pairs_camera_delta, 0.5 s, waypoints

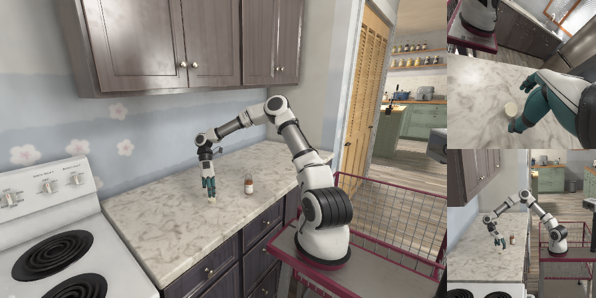R -59 192 949, 5 95 30, 12 29 -95, 80, tips 15 -1 124, 24 94 126, 6 94 125, -10 40 66. Camera 531, -4 -95 -30

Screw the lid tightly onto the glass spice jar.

position x=+0 y=+29 z=+8 grip=-27 thumb thumb_x=+0 thumb_y=+15 thumb_z=+0 index index_x=+0 index_y=-13 index_z=+0 middle middle_x=+0 middle_y=-14 middle_z=+0 ring ring_x=+0 ring_y=+0 ring_z=+0
